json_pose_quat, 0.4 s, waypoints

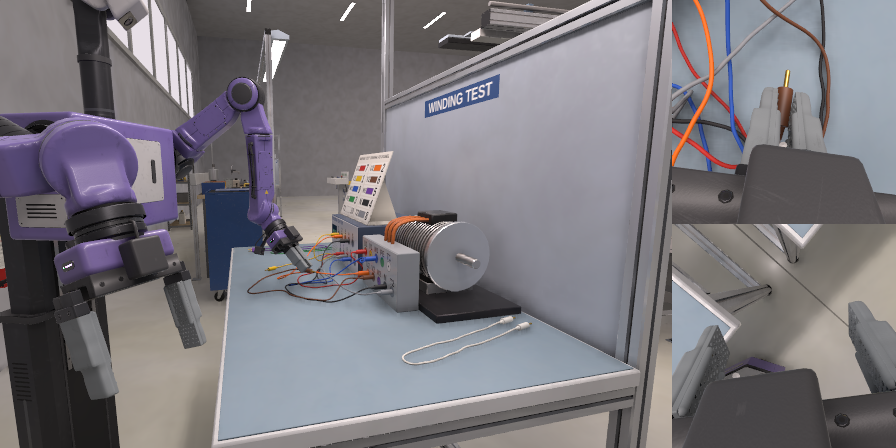R 471 -476 166, 33 -10 -94, -30 -96 0, 94. L 469 224 79, 66 -26 -71, -36 -93 1, 11. Base. Camera 703 -801 351, -14 98 -14, 99 14 -1
{"right": {"position": [0.471, -0.476, 0.166], "rotation": [0.025, 0.974, -0.148, 0.172], "gripper": 0.094}, "left": {"position": [0.469, 0.224, 0.079], "rotation": [0.073, 0.908, -0.169, 0.376], "gripper": 0.011}, "base": [0.000, 0.000, 0.000]}

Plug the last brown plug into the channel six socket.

{"right": {"position": [0.471, -0.476, 0.167], "rotation": [0.026, 0.974, -0.148, 0.172]}, "left": {"position": [0.437, 0.394, 0.087], "rotation": [-0.005, 0.925, 0.016, 0.381], "gripper": 0.000}}
